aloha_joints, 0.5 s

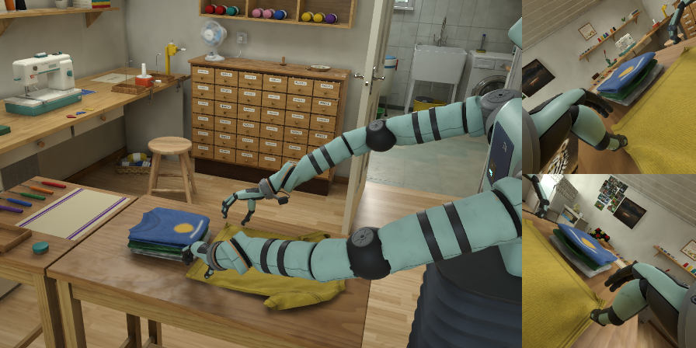R joints 74 23 -105 32 50 6 67, 713 -126 36, 30 27 -92, 90 24 36, 45, tips 13 11 104, 18 68 106, 3 68 105. L joints 60 23 -54 34 84 -15 -5, 710 136 35, 29 -26 -92, -90 24 -36, 44, tips 13 -11 105, 18 -68 105, 4 -67 105. Torso joints 289. Base. Camera 326 972 689, 25 -88 -40, -95 -30 5
[1.055, 0.396, -0.950, 0.599, 1.475, -0.268, -0.084, 0.55, 0.013, -0.011, 0.105, 0.018, -0.068, 0.105, 0.004, -0.067, 0.105, 1.289, 0.406, -1.827, 0.553, 0.869, 0.098, 1.171, 0.55, 0.013, 0.011, 0.104, 0.018, 0.068, 0.106, 0.003, 0.068, 0.105, 0.289, 0.000, 0.000, 0.000]

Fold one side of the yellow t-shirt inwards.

[1.047, 0.565, -0.998, 0.946, 0.963, -0.440, 0.616, 0.54, 0.013, -0.011, 0.105, 0.018, -0.067, 0.105, 0.004, -0.067, 0.105, 1.275, 0.607, -1.540, 0.915, 0.816, -0.210, 1.126, 0.55, 0.013, 0.011, 0.104, 0.018, 0.068, 0.106, 0.003, 0.068, 0.105, 0.289, 0.000, 0.000, 0.000]
